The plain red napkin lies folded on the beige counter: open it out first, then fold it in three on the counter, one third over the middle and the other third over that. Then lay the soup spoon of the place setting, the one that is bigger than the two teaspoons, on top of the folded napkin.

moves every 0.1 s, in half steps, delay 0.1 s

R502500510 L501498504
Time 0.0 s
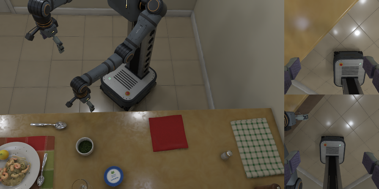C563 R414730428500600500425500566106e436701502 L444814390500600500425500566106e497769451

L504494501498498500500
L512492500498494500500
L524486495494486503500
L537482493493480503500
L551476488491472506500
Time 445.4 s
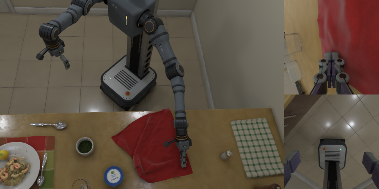C563 R414766428500600500425500566106e436735502 L583819311515563424487577562000e571786435

L541502492
Re500508498 L536502495
L528502499
L521502502
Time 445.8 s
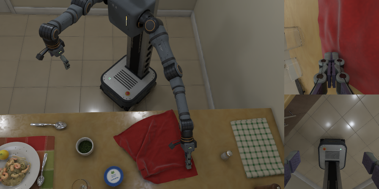C563 R414766428500600500425500566106e436735502 L589819309515563424487577562000e567783432

L513502504
hold
hold
hold
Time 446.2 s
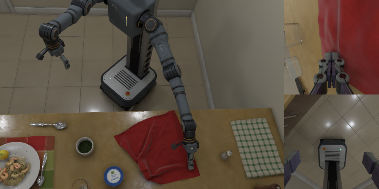C563 R414766429500600500425500566106e436736502 L592819308515563424487577562000e566781431

hold
L502492510
L503480516
L501464524502500502500
L494448534505500503500
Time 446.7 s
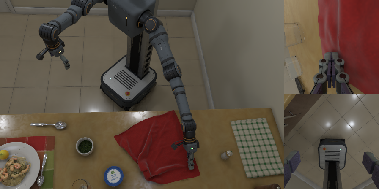C563 R414766428500600500425500566106e436736502 L592818308516563424487577562000e566781432

L484440546515500503500
L474440556525500505500
L463442564534500508500
L455448572538500509500
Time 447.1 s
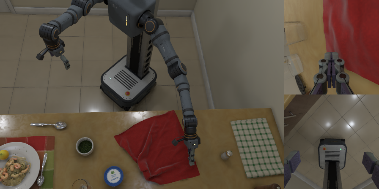C563 R414765428500600500425500566106e436736502 L591811313515568428486574566000e574781435

L446452580540500508500
L437458585540502508500
L435466584538500509500
L436476578534500508500
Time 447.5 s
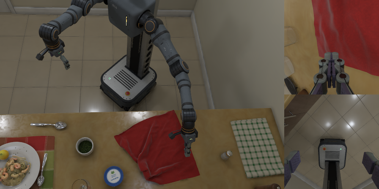C563 R414766428500600500425500566106e436736502 L583804323512581442483559579000e576778436

L442484566528500507500
L451492554523500506500
L468494537
hold
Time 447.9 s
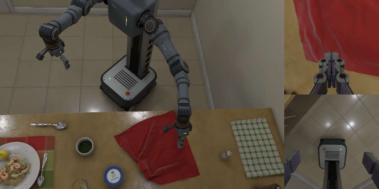C563 R414766428500600500425500566106e436736502 L574801333509589455482546587000e576778435

hold
hold
hold
L499498506
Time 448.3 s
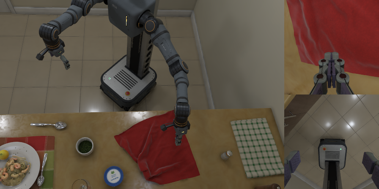C563 R414766428500600500425500566106e436736502 L572801335508591459481542589000e575778435

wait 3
R502496508
R502492508e500494500 Le498498498
R502486508
R502480508e500480500 Le503486504
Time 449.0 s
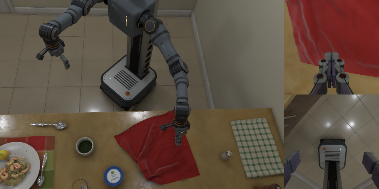C563 R414765428500600500425500566106e436736502 L572801335508591459481542589000e575778435

R502474508e500476500 Le503482506
R502468508e500468498 L499498504e505474507
R502462508e500464498 Le505472507
R502458508e500458500 Le505468507
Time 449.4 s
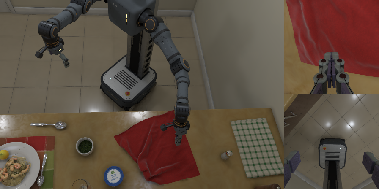C563 R414761428500600500425500566106e436732502 L572801335508591459481542589000e576775436

R500452508e500452500 Le505464507
R500446508e500448500 L501498506e506462509
R500442508e500444500 Le505460507
R502440508e500442500 Le503458507
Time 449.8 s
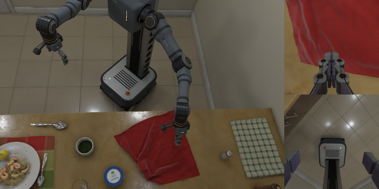C563 R414754428500600500425500566106e436725502 L572801335509591459481542589000e578769437

R502438508e500440500 Le499458506
R502436508e500438500 Le497458507
R502436508e500438500 Le495460505
R502436508e500438500 Le493462503
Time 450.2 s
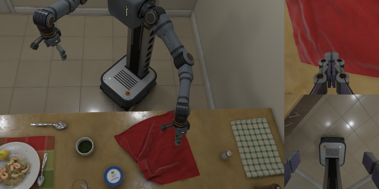C563 R414744428500600500425500566106e436716502 L572802335508591459481542589000e579762439

R502436508e500440500 Le491464504
R502438510e500440500 Le488466502
R502440510e500442500 Le486468503
R502444510e500446500 Le486470501
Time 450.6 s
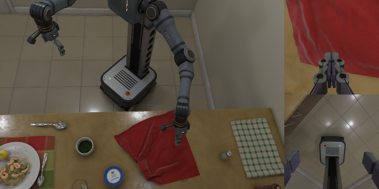C563 R414735428500600500425500566106e436706502 L572802335508591459481542589000e578756440

R502448508e500450500 Le486472501
R502452508e500454500 Le484474499
R502458508e500460500 Le485478499
R502462510e500464500 Le485480499
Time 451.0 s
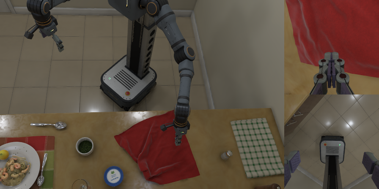C563 R414727428500600500425500566106e436698502 L572802335508591459481542589000e577751440

R502468510e500472500 Le487484498
R502474510 L501494506
R500480510e500484500 L501494506e489492498
hold
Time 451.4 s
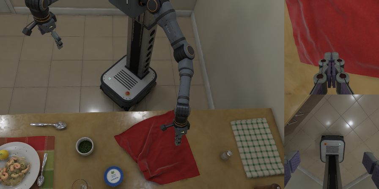C563 R414722428500600500425500566106e436693502 L572802335508591459481542589000e576748440

hold
hold
hold
L498494513504500501500
L498494521511500502500
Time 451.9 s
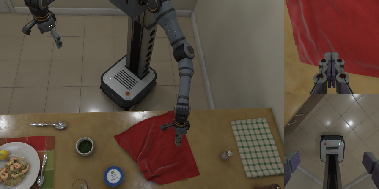C563 R414721428500600500425500566106e436692502 L572801335508591459481542589000e575747440

L497496535519500502500
L497498547527500503500
L495498560533500504500
L493498571540500505500
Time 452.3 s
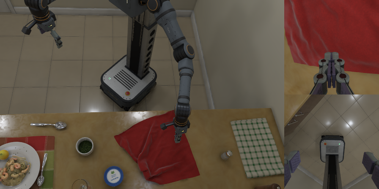C563 R414721428500600500425500566106e436692502 L572802340507594468481533592000e575747440

L493498579544500506500
L492498583548500507500
L490498587548500507500
L489500590548498505500
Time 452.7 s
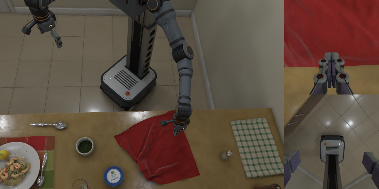C563 R414721428500600500425500566106e436692502 L571802350504599489480511597000e573746438

L488504596543498502500
L487508602540498498500
L489516610536500495500
L487522614533500492500
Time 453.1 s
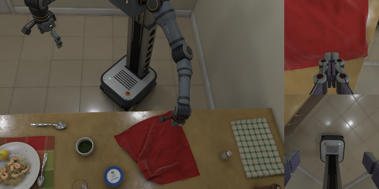C563 R413721428500600500425500566106e436692502 L569803363503599511479490597000e573746438

L490532604533500492500
L490540587531500492500
R502500508 L495546558527500495500
L496552533520500496500
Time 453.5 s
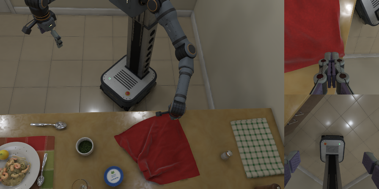C563 R414721429500600500425500566106e436692502 L567808377508596527479475595000e578748442

L497548515514500497500
L497542507509500496500
L499528504
hold
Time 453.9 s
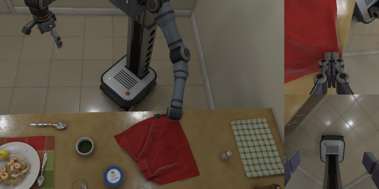C563 R414721428500600500425500566106e436692502 L567816379509593535478468592000e571753441

hold
hold
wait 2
L499500504
L499502506
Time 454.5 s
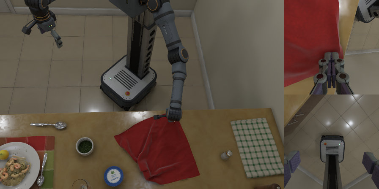C563 R414721428500600500425500566106e436692502 L567817379510593535478468592000e569754441

hold
hold
hold
hold
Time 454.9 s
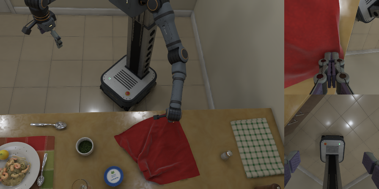C563 R414721428500600500425500566106e436692502 L567818380510593535478468592000e569755441

L501498504
hold
hold
L499498504
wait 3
L501498506
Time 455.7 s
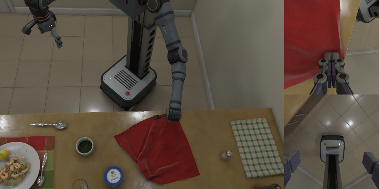C563 R414721428500600500425500566106e436692502 L567818379510593535478468592000e569755441

L501500506
hold
hold
L499500504
L499502504
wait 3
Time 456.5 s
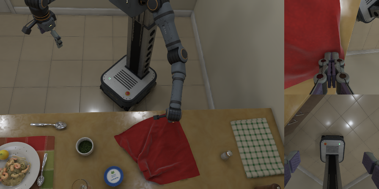C563 R414721428500600500425500566106e436692502 L567818379510593535478468592000e568755441

hold
L501504506
L503504507
L510504508
L516504511
L525504512
L533504514
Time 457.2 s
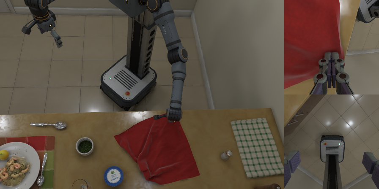C563 R413721428500600500425500566106e436692502 L567818380510593535478468592000e569755441

L540504517
L542504518
L544504518
L542504518
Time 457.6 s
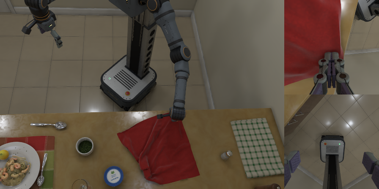C563 R414721428500600500425500566106e436692502 L572818381510593535478468592000e573753442

L542504518
L543504520
L545504520
L545504520
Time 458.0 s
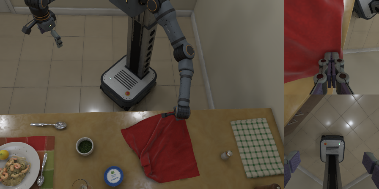C563 R414721429500600500425500566106e436692502 L578818383510593535478468592000e577751444

L545504520
L540504519
L536504517
L529504515
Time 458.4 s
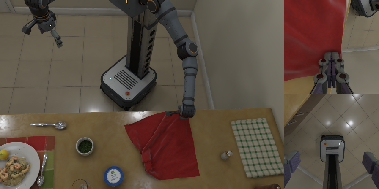C563 R414721429500600500425500566106e436692502 L585818385510593535478468592000e581748445

L523504512
hold
L510504508
L505504507
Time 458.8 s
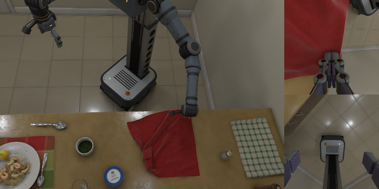C563 R414721429500600500425500566106e436692502 L588818386510593535478468592000e583746446

hold
hold
L499492504
L496478501
L489458496
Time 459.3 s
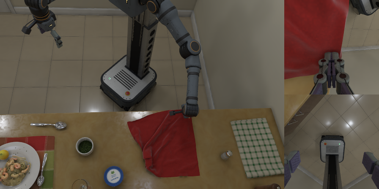C563 R414721429500600500425500566106e436692502 L589818386510593535478468592000e584746446

L480440490498500500500
L464436484494500501500
L450442481491500504500
L432452476485500505500
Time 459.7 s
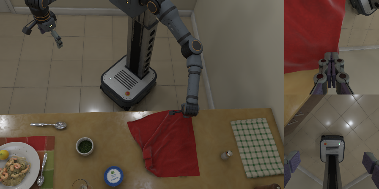C563 R414721428500600500425500566106e436692502 L586812384510593534478468592000e585743445

L418460475483500505500
L403466474481500506500
L391470474481500506500
L385474473481500508500
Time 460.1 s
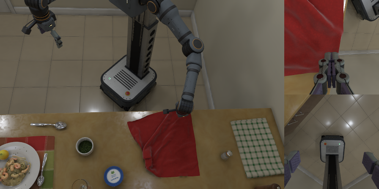C563 R414721428500600500425500566106e436692502 L575806380508596527479476595000e585740445

L383478474481500508500
L385484473481500508500
L389490475479500506500
L389498475479500506500
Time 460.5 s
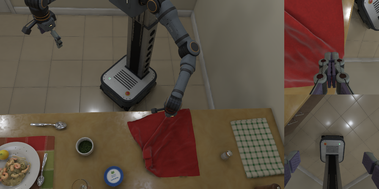C563 R414721428500600500425500566106e436692502 L558802375505598517480484597000e581745443

L389504473477498507500
L385510473477500507500
L385512475475500507500
L386516477475500507500
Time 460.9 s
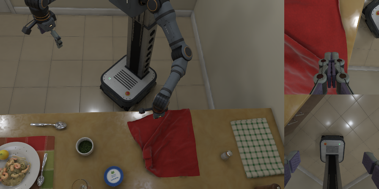C563 R414721428500600500425500566106e436692502 L541803371502600507480494598000e572753442

L392518480475500507500
L403524482475500507500
L414528486477500507500
L431540491
